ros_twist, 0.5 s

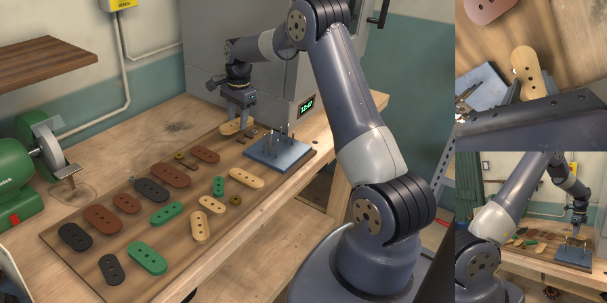R 583 -210 948, 0 0 -100, 98 -18 0, 45. Base. Camera -35 562 1536, 53 -62 -58, -76 -65 0

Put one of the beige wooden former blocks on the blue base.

twist: {linear: {x: -0.079, y: 0.016, z: 0.061}, angular: {x: 0.01, y: 0.00, z: -0.73}}
gripper: {position: 0.036}
cmd_vel: {linear: {x: 0.000, y: 0.000}, angular: {z: 0.000}}
